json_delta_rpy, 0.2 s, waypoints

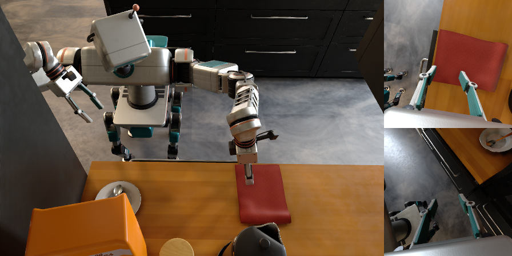R 551 -67 999, 18 49 -85, 94 -34 0, 64. L 768 507 946, 0 20 -98, 100 0 0, 69. Camera 1275 317 1791, -63 -1 -77, -1 100 0

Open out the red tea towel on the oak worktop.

{"right": {"position": {"x": 0.0, "y": 0.0, "z": -0.1}}, "left": {"position": {"x": 0.0, "y": 0.0, "z": -5.0}}}
